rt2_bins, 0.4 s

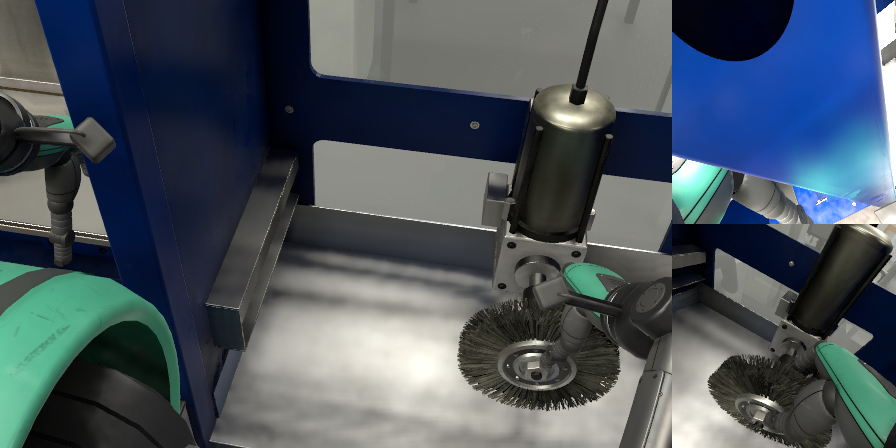R 483 -491 190, 5 26 -96, 99 7 7, 25, tips 15 17 125, 19 57 125, 4 57 124, -12 57 121, -27 55 109. L 430 -15 337, 0 0 -100, -100 0 0, 96, tips 15 12 123, 21 -106 124, 4 -106 125, -13 -107 122, -28 -104 102. Camera -48 -363 850, 70 14 -70, 20 -98 0

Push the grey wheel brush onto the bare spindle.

0 124 129 128 128 128 128 229 128 128 128 128 128 128 128 129 129 128 128 128 128 128 128 129 129 128 128 128 128 0 128 128 128 128 128 128 128 128 128 128 128 128 128 128 128
